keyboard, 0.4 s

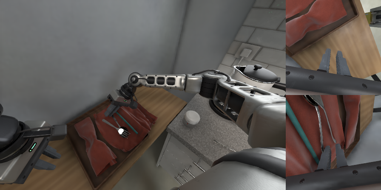R -161 417 293, -65 66 -38, -48 -74 -47, 13. L -250 335 77, 0 100 0, 1 0 -100, 16. Base. Head -22 45. Camera 448, 0 71 71, 100 0 0

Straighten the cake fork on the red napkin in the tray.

R> d12 r12 w7
